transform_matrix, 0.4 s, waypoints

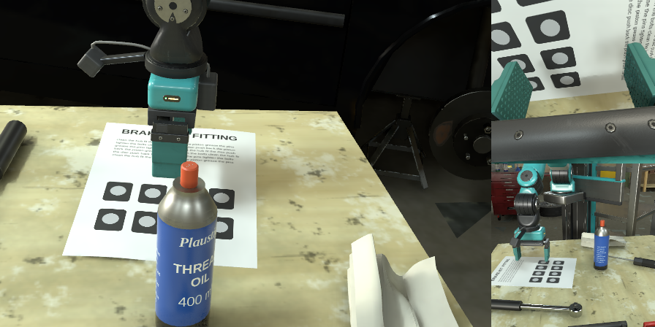R 685 182 59, 0 0 -100, 59 -81 0, 94. Camera 180 782 524, 47 -71 -53, -80 -59 8
matrix: 0.807 0.591 -0.002 0.685 0.591 -0.807 0.004 0.182 0.001 -0.004 -1.000 0.059; gripper: 0.094

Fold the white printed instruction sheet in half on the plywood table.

matrix: 0.807 0.590 -0.002 0.686 0.590 -0.807 0.003 0.185 0.000 -0.004 -1.000 0.017
